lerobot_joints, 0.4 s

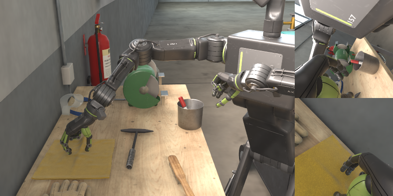R joints 92 43 -112 67 61 -56 74, 649 -386 45, 0 -1 -100, 83 -56 1, 46, tips 16 18 124, 24 79 125, 6 80 125, -10 40 65, -22 39 59. L joints 96 39 -92 127 134 -34 -76, 271 -56 217, 12 -56 -82, 70 63 -33, 34, tips 16 -22 125, 24 -71 126, 6 -71 125, -10 -40 66, -22 -39 60. Torso joints 472. Camera 1171 486 648, -66 -65 -38, -70 71 -2
{"right_j1.pos": 91.8, "right_j2.pos": 43.4, "right_j3.pos": -111.6, "right_j4.pos": 67.4, "right_j5.pos": 60.9, "right_j6.pos": -55.7, "right_j7.pos": 74.0, "right_grip.pos": 48, "right_thumb_x.pos": 15.5, "right_thumb_y.pos": 18.4, "right_thumb_z.pos": 124.0, "right_index_x.pos": 23.5, "right_index_y.pos": 79.1, "right_index_z.pos": 124.8, "right_middle_x.pos": 6.1, "right_middle_y.pos": 79.9, "right_middle_z.pos": 124.5, "right_ring_x.pos": -9.8, "right_ring_y.pos": 40.4, "right_ring_z.pos": 65.0, "right_little_x.pos": -21.5, "right_little_y.pos": 39.2, "right_little_z.pos": 58.6, "left_j1.pos": 95.8, "left_j2.pos": 39.0, "left_j3.pos": -91.7, "left_j4.pos": 127.2, "left_j5.pos": 133.5, "left_j6.pos": -34.4, "left_j7.pos": -76.3, "left_grip.pos": 36, "left_thumb_x.pos": 15.6, "left_thumb_y.pos": -22.0, "left_thumb_z.pos": 124.6, "left_index_x.pos": 24.2, "left_index_y.pos": -71.3, "left_index_z.pos": 125.7, "left_middle_x.pos": 6.1, "left_middle_y.pos": -71.3, "left_middle_z.pos": 125.2, "left_ring_x.pos": -10.1, "left_ring_y.pos": -39.8, "left_ring_z.pos": 66.0, "left_little_x.pos": -21.5, "left_little_y.pos": -38.9, "left_little_z.pos": 59.7, "t1.pos": 472.0}

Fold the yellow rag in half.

{"right_j1.pos": 96.3, "right_j2.pos": 56.2, "right_j3.pos": -111.6, "right_j4.pos": 85.1, "right_j5.pos": 58.8, "right_j6.pos": -53.9, "right_j7.pos": 63.2, "right_grip.pos": 28, "right_thumb_x.pos": 16.0, "right_thumb_y.pos": 34.9, "right_thumb_z.pos": 121.1, "right_index_x.pos": 23.1, "right_index_y.pos": 68.4, "right_index_z.pos": 124.0, "right_middle_x.pos": 6.0, "right_middle_y.pos": 69.8, "right_middle_z.pos": 123.7, "right_ring_x.pos": -9.7, "right_ring_y.pos": 40.6, "right_ring_z.pos": 64.9, "right_little_x.pos": -21.0, "right_little_y.pos": 39.1, "right_little_z.pos": 58.2, "left_j1.pos": 95.8, "left_j2.pos": 39.0, "left_j3.pos": -91.7, "left_j4.pos": 127.2, "left_j5.pos": 133.6, "left_j6.pos": -34.4, "left_j7.pos": -76.3, "left_grip.pos": 36, "left_thumb_x.pos": 15.5, "left_thumb_y.pos": -21.7, "left_thumb_z.pos": 124.6, "left_index_x.pos": 24.1, "left_index_y.pos": -72.2, "left_index_z.pos": 125.7, "left_middle_x.pos": 6.1, "left_middle_y.pos": -71.7, "left_middle_z.pos": 125.3, "left_ring_x.pos": -10.1, "left_ring_y.pos": -39.8, "left_ring_z.pos": 65.9, "left_little_x.pos": -21.3, "left_little_y.pos": -38.8, "left_little_z.pos": 59.7, "t1.pos": 472.0}
